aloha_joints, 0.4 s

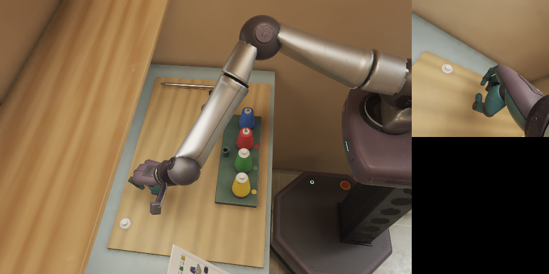R joints 6 76 54 77 66 -58 -79, 682 201 865, 7 -3 -100, 96 -26 8, 11, tips 18 28 106, 18 66 108, 6 43 74, -10 40 66, -22 39 59. Torso joints 745. Base. Camera 419 578 1758, 11 -54 -83, -99 -13 -5
[0.109, 1.334, 0.934, 1.342, 1.146, -1.015, -1.382, 0.12, 0.018, 0.028, 0.106, 0.018, 0.066, 0.108, 0.006, 0.043, 0.074, -0.010, 0.040, 0.066, -0.022, 0.039, 0.059, 0.745, 0.000, 0.000, 0.000]

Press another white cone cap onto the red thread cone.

[-0.054, 1.486, 0.941, 0.979, 1.197, -0.812, -1.718, 0.12, 0.018, 0.028, 0.106, 0.017, 0.066, 0.108, 0.006, 0.044, 0.074, -0.010, 0.040, 0.065, -0.021, 0.039, 0.059, 0.745, 0.000, 0.000, 0.000]
